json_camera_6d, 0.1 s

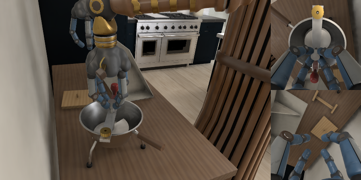R -196 -203 855, -5 88 47, -99 2 -15, 50, tips 0 -35 179, 34 0 179, 0 35 179, -34 0 179. L -76 35 617, 2 87 49, -71 35 -61, 20, tips 0 19 179, 21 -1 179, 1 -20 180, -19 1 179. Camera 508, 6 -88 -47
{"right": {"position": [-0.196, -0.203, 0.855], "rotation": [0.143, 0.468, -0.872, -0.988, 0.022, -0.150], "gripper": 0.050, "thumb": [0.000, -0.035, 0.179], "index": [0.034, 0.000, 0.179], "middle": [0.000, 0.035, 0.179], "ring": [-0.034, 0.000, 0.179]}, "left": {"position": [-0.076, 0.035, 0.617], "rotation": [0.701, 0.338, -0.627, -0.713, 0.352, -0.607], "gripper": 0.020, "thumb": [0.000, 0.019, 0.179], "index": [0.021, -0.001, 0.179], "middle": [0.001, -0.020, 0.180], "ring": [-0.019, 0.001, 0.179]}}

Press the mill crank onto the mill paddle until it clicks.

{"right": {"position": [-0.196, -0.203, 0.855], "rotation": [0.143, 0.469, -0.871, -0.988, 0.022, -0.150], "gripper": 0.050, "thumb": [0.000, -0.036, 0.179], "index": [0.034, 0.000, 0.179], "middle": [0.000, 0.034, 0.179], "ring": [-0.034, 0.000, 0.179]}, "left": {"position": [-0.076, 0.035, 0.617], "rotation": [0.701, 0.339, -0.627, -0.713, 0.353, -0.606], "gripper": 0.004, "thumb": [0.003, 0.003, 0.170], "index": [-0.012, 0.003, 0.158], "middle": [-0.010, 0.018, 0.152], "ring": [0.012, -0.013, 0.156]}}
